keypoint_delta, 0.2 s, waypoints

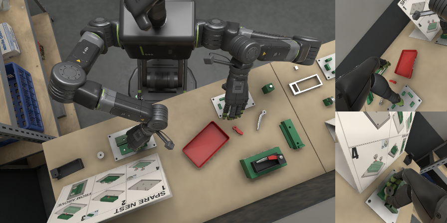R -110 954 91, 0 100 0, -83 0 -55, 22, tips 15 27 124, 24 64 125, 6 64 125, -10 42 56, -21 41 51. L 212 805 231, 0 100 0, 0 0 100, 96, tips 15 12 123, 21 -106 124, 4 -106 125, -13 -107 122, -28 -104 102. Base. Camera 1009, 0 97 23, 100 0 0

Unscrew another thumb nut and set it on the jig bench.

R501500500480500499519499503t501515496i498492497m500493497r500501500l500501500 L501500500 B500500500
